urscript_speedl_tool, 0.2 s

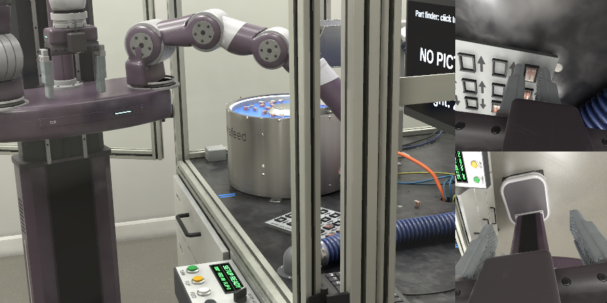R -312 271 1485, 0 100 0, -88 0 -48, 94. L 296 643 1700, -1 100 0, 69 1 -73, 19. Base. Camera 673, -1 27 96, 100 4 0

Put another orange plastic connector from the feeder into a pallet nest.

speedl(in_tool([0.000, 0.000, 0.000, 0.00, 0.00, 0.00]), a=5) # right
rq_move(0) # right
speedl(in_tool([0.001, -0.001, -0.027, 0.00, 0.00, 0.00]), a=5) # left
rq_move(204) # left
set_base([0.000, 0.000, 0.00])
